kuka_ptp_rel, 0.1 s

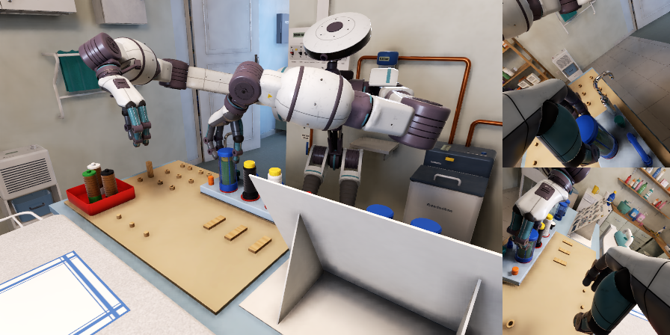R joints -28 118 78 77 126 -77 -47, 790 -435 232, 0 0 -100, 47 88 0, 55, tips 21 21 153, 30 96 155, 6 95 155. L joints 128 13 -77 87 113 -73 -36, 658 -222 157, 0 0 -100, 35 94 0, 51, tips 23 -21 153, 31 -93 155, 5 -91 154. Torso joints 280. Base. Camera 1444 192 479, -85 -36 -38, -38 92 -2

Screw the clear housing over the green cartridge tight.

R: GRIP(54.7)
L: GRIP(57.5)
L: SET_thumb({thumb_x -0.1, thumb_y 2.7, thumb_z 0.0})
L: SET_index({index_x -0.1, index_y -3.8, index_z 0.0})
L: SET_middle({middle_x 0.0, middle_y -3.7, middle_z 0.0})
